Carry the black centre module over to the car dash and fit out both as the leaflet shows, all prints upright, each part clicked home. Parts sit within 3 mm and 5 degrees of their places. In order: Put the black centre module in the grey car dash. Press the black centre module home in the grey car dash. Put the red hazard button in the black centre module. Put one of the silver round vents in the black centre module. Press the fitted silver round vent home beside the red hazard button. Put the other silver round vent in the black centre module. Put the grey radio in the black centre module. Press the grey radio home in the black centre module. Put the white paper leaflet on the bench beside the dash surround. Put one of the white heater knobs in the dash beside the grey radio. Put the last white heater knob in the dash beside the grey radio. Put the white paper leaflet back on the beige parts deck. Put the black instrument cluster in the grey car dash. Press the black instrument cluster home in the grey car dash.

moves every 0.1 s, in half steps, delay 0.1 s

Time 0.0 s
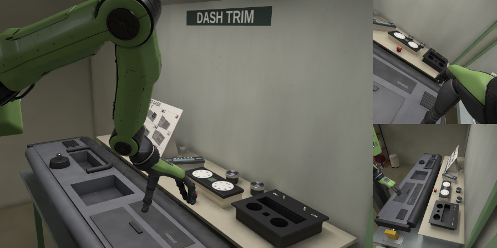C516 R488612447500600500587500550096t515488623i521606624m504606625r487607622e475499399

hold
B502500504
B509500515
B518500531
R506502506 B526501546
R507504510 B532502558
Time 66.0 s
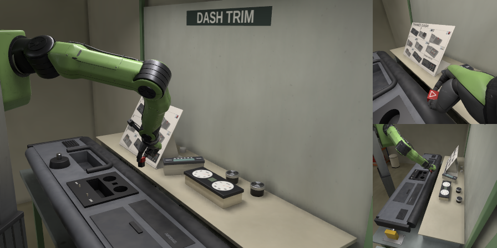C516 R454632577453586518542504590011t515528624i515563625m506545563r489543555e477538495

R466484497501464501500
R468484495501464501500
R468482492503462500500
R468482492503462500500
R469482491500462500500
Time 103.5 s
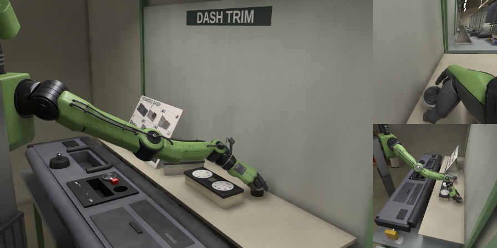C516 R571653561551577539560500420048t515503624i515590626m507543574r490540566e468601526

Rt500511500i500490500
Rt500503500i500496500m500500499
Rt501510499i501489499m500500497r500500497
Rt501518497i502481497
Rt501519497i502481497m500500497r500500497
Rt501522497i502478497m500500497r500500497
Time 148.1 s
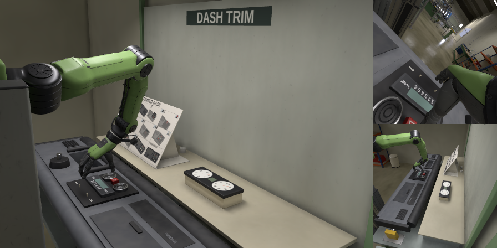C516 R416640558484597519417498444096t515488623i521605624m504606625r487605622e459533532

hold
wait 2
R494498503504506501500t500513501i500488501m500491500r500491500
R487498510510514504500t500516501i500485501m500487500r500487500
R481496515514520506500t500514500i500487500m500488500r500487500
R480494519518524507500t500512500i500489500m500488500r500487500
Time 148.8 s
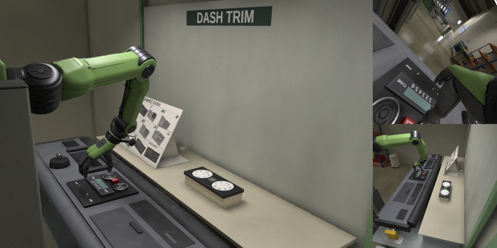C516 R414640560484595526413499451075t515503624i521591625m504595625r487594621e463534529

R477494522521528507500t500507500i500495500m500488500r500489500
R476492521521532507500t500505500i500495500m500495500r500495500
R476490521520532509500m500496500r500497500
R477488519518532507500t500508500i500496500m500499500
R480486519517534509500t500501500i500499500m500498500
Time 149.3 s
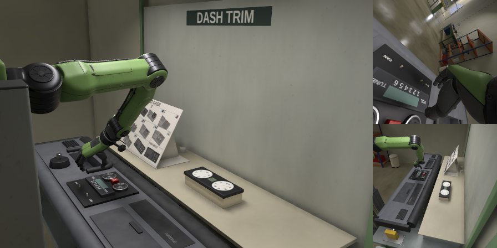C516 R409638566488589545403500475059t515510624i521584625m504585625r487585621e471538522

R481482518517534509500
R483480517517534509500m500499500
R484478515514534509500
R486476514513534510500
R487474513511536509500
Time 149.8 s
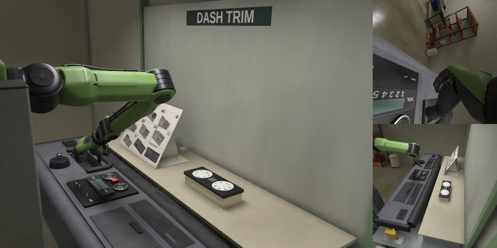C516 R405632571498581559400494506057t515511624i521583625m504583625r487584621e478549512

R489472511510536510500
R490468510510536510500
R491466508510536510500
R493466507508534511500
R496464507507534513500
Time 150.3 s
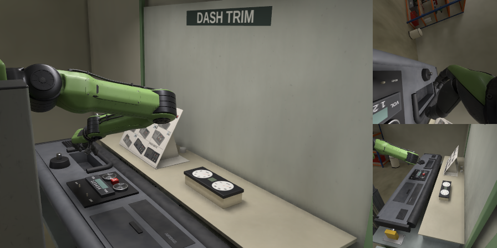C516 R403623575513576564410481540057t515511624i521583625m504583625r487584621e480566503

R497462506505536514500
R497460506505536514500
R497460503504534513500
R497458503503534514500
R499456504501536516500
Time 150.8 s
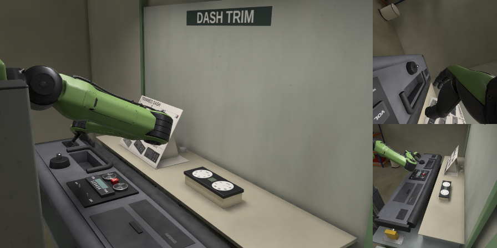C516 R403613575523576561429471564057t515511624i521583625m504583625r487584621e477578500

R500454503501536516500
R500452503500534517500
R500450503500534517500
R501448501498534518500
R501448499497532517500
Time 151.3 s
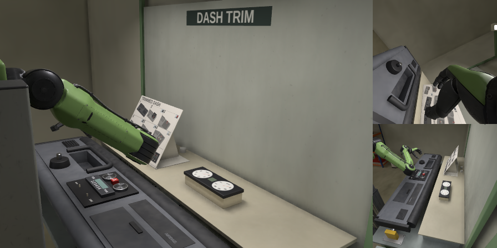C516 R403602576528581552458462582057t515511624i521583625m504583625r487584621e465594501

R506448497495532518500
R504448496494532517500
R504450496494528517500
R504460496494522514500
R506472497496516510500
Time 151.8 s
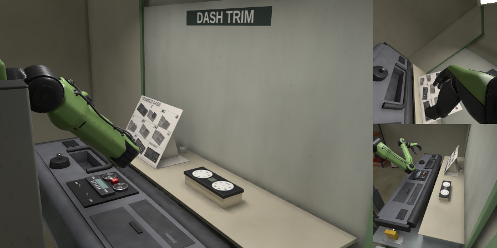C516 R403588574527588539491462592057t515511624i521583625m504583625r487584621e446601513

R504484499497510506500
hold
hold
hold
hold
B501500501
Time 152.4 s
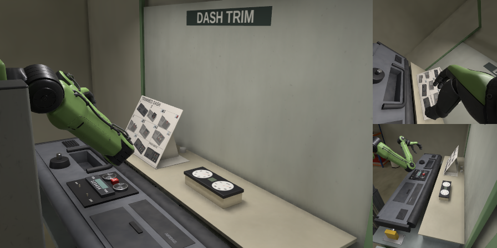C516 R404586574526589537496463593057t515511624i521583625m504583625r487584621e444601516

B508500507
B521500518
B536501530
R490504510 B548502541
B556502548
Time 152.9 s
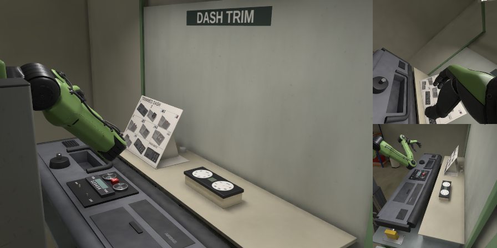C516 R384586586522589539488463592057t515511624i521583625m504583625r487584621e429601532

B559503550
B558503551
B553502546
B544501537
B532501527
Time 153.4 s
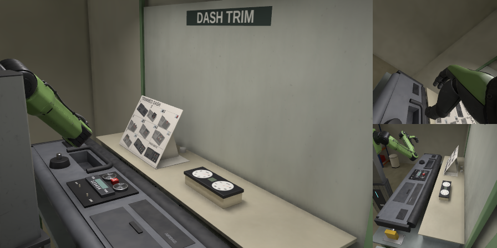C516 R342586607516589542473463589057t515511624i521583625m504583625r487584621e398601558

B517500515
R507496493 B506500502
B506500491
B512500482
B520500472
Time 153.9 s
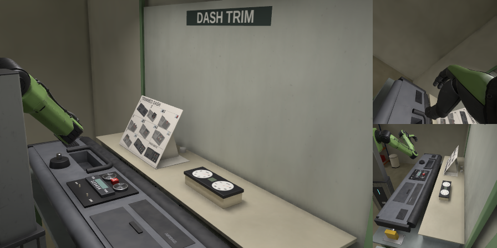C516 R335585612515589543473462589057t515511624i521583625m504583625r487584621e388601567

R493506507 B527499463
B534499453
R503500500 B539498446
B544498439
B548497434
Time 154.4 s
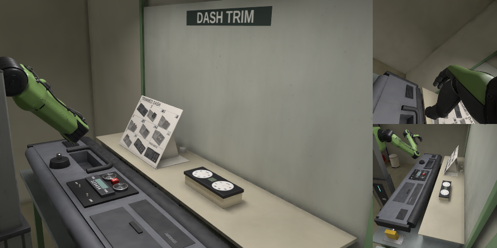C516 R348586627523589539489463592057t515511624i521583625m504583625r487584621e393601573

B552497428
R500502503 B556496424
R503500500 B559496420
B560495418
B560495417
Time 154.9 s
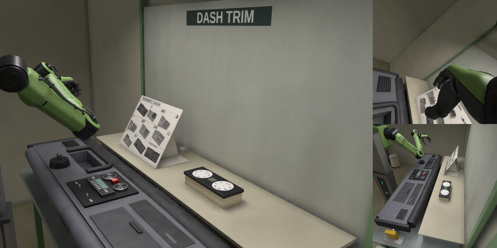C516 R371586643532589532512463592057t515511624i521583625m504583625r487584621e401601578

R503500500 B561495418
R503500500500500500500 B560495420
B558495421
B556496425
B553496430
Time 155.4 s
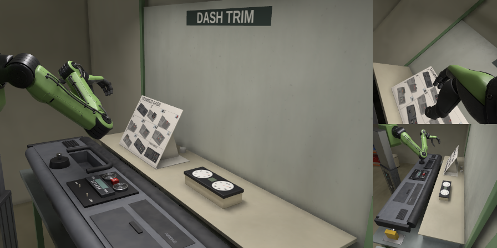C516 R405586653540589521539463584057t515511624i521583625m504583625r487584621e413601582

B549496434
B545497440
B540497449
R499498499 B534498456
B527498464
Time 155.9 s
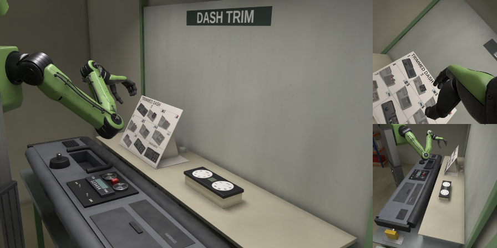C516 R433586655544589510559463572057t515511624i521583625m504583625r487584621e425601584

B521499473
B515499481
R499498499 B508499489
R497500500
hold
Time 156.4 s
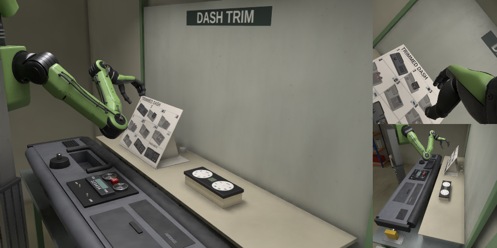C516 R440586655544589507563463568057t515511624i521583625m504583625r487584621e427601584

hold
hold
hold
hold
hold
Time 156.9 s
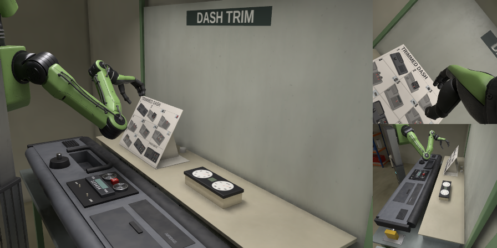C516 R440586654544589508563463568057t515511624i521583625m504583625r487584621e427601584

hold
R512498516499504504500
R529498536496508510500
R546496556493512515500
R556496566490514518500
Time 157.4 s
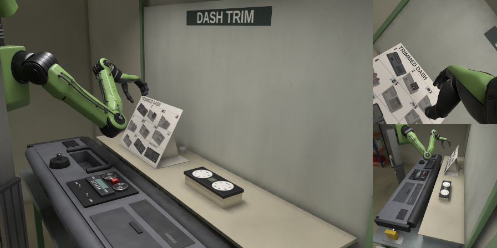C516 R445586660538592502569469566057t515511624i521583625m504583625r487584621e425600593

R558494569488512522500
R558492566485510525500
R553492560484510527500
R547494554484508527500
R540494547484506527500
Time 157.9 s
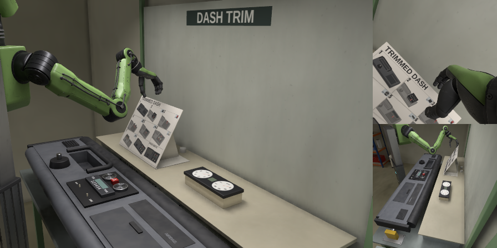C516 R459584677515598486579497561057t515511624i521583625m504583625r487584621e423589617

R535494539485506528500
R528496532485504528500
R522498526485504528500
R517500523485502528500
R514502517485502528500
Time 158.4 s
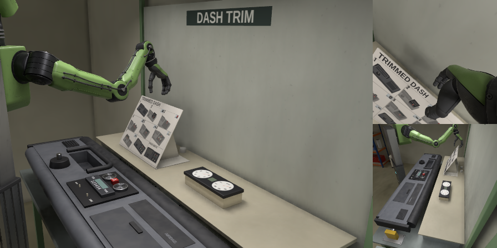C516 R465584684487595471578528556057t515511624i521583625m504583625r487584621e422570631

R508506511488502525500
R506508509491500522500
R503508506494500517500
R500506503496500513500
R500504503497500508500
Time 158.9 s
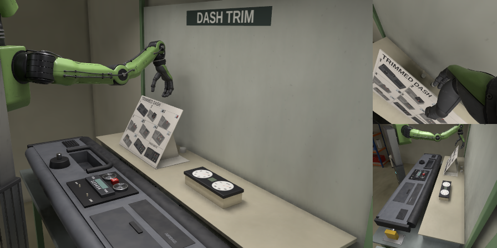C516 R465585686469588463571547552057t515511624i521583625m504583625r487584621e422555636

R499502501499500504500
hold
R500500500500500500500
hold
hold
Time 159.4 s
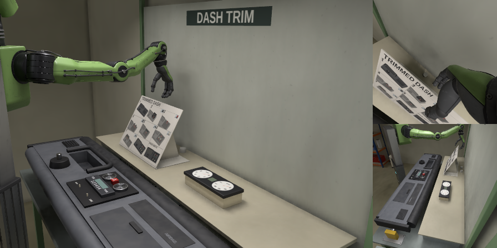C516 R465586686467587463570549552057t515511624i521583625m504583625r487584621e422553636

hold
R506518494497500500500
R509536489494502500500
R509544489494502500500
R506544492496502499500
R503546497496500499500
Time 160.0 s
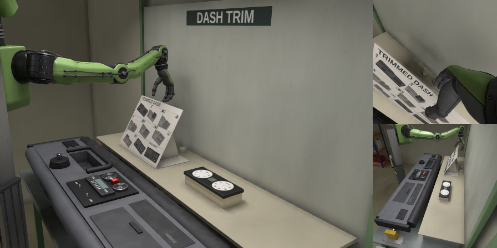C516 R467593684467585460571551550057t515511624i521583625m504583625r487584621e423557635

R500544500497500497500
R499532501
R500520500499500499500
R500510500
hold
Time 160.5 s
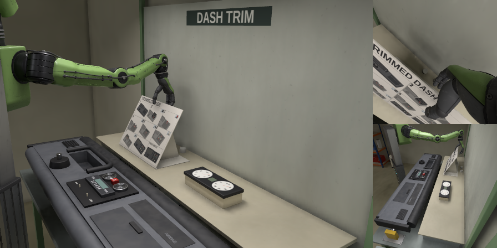C516 R467601684468585459571551548057t515511624i521583625m504583625r487584621e422561634

hold
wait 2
Rt500504500i500496500m500496500r500496500
Rt500505500i500495500m500495500r500495500
Rt500505500i500495500m500495500r500495500
Rt500504500i500495500m500495500r500495500
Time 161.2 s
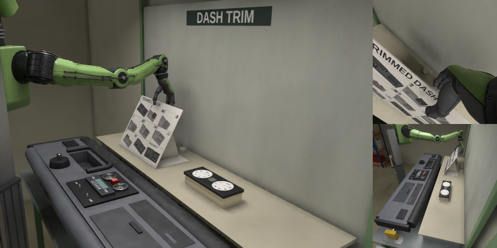C516 R467602684468585459571550548049t515515624i521579625m504579625r487580621e422561634

Rt500504500i500495500m500495500r500495500
Rt500504500i500495500m500495500r500495500
Ri500495500m500495500r500495500
Rt500504500i500495500m500495500r500495500
Ri500495500m500495500r500495500
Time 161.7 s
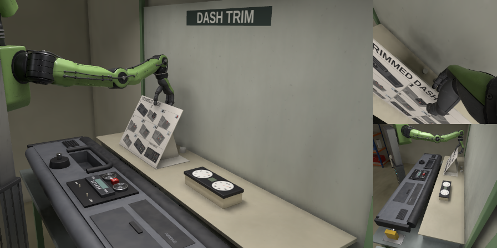C516 R467602684468585459571550548037t515520624i521571625m504572625r487572621e422561634

Rt500504500i500495500m500495500r500495500
Rt500504500i500495500m500495500r500495500
Rt500504500i500495500m500495500r500495500
Rt500504500i500495500m500495500r500495500
Rt500504500i501495500m500495500r500495500
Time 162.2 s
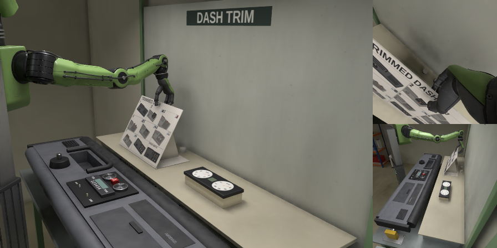C516 R467602684468585459571550548024t515525624i521564625m504565625r487565621e422561634

Rt500504500i501495500m500495500r500495500
Rt500504500i500495500m500495500r500495500
Rt500505500i500494500m500495500r500495500
Rt500505500i500494500m500495500r500495500
Rt499505500i500494500m500495500r500495500
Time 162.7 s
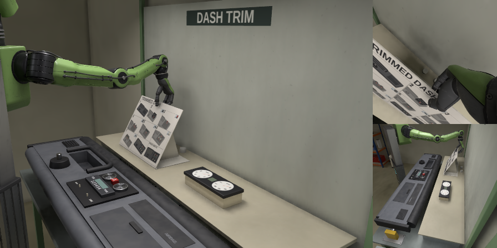C516 R467602684468585459571550548009t516532624i521555626m504556625r487557622e422561634

Rt499505500m500495500r500495500
Rt500501500m500499500r500496500
Rt501509497i499494497m500498498r500494500
Rt503523490i499486493m500495496
Rt504535482i498480489m501491495r501494497
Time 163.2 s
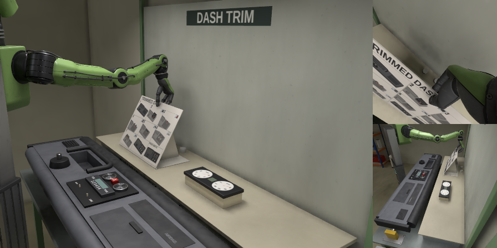C516 R467602684468585459571550548000t515536624i521550625m504551624r487550622e422561634

Rt504535481i497480489r502492496
Rt504535481m501492496
Rt504534482i497479489
hold
hold
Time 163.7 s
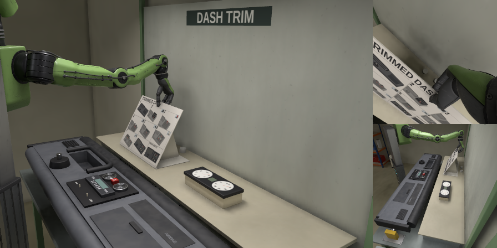C516 R467602684468585459571550549000t515538623i521549625m506550624r487549622e422561635

R489486494497502500500
R479472487496502501500
R476468484493500504500
R480470486491500508500
R487476490494500508500
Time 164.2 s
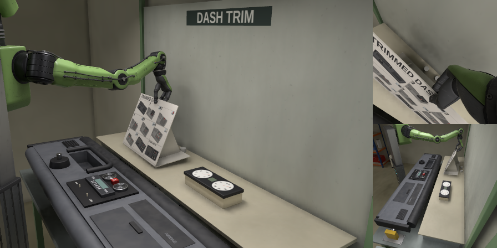C516 R463596682465582455570555546000t516538624i521550625m506549624r488547621e422561635

R493488493496500507500
R496496496
hold
R497498497499498501500
R497498497
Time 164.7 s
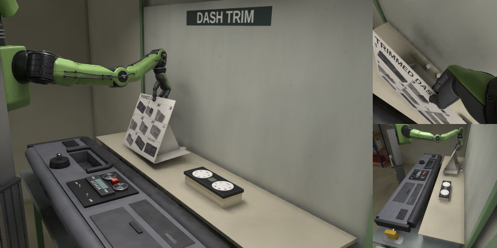C516 R462595681463580454568558546000t516537624i521550625m506549623r488546621e422559635

hold
hold
hold
hold
hold
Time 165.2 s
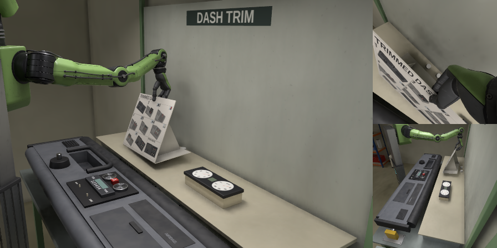C516 R462594681463580454568558546000t516537624i521550625m506549623r488546621e422559635

R496498499
hold
hold
hold
R499494499
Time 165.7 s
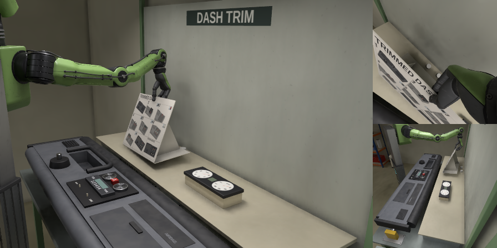C516 R462594681463580453568558546000t516537624i521550625m506549623r488546621e422559635

R499480499e501484499
R500464497e501468499
R497450497e501458499
R497448497e500456500
R499452499e500456500
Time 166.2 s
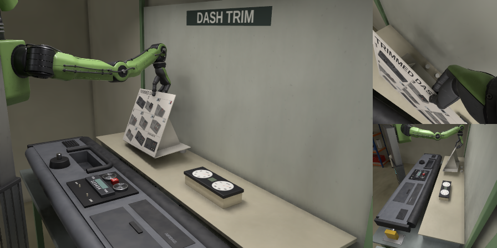C516 R462585681463581454568558546000t516537624i521550625m506549623r488546621e422551635

R499458499e500458500
R499466499e500462500
R499480499e500476500
Re499490499
hold
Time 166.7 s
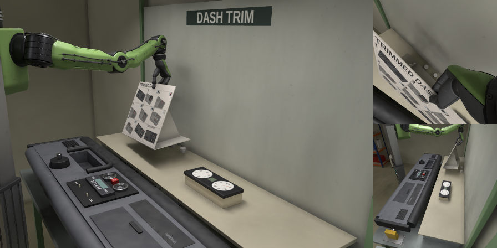C516 R462578681463580453568558546000t516537624i521550625m506549623r488546621e422543635

Rt502534482
hold
hold
R499490499e500492500
R499474499e500478500
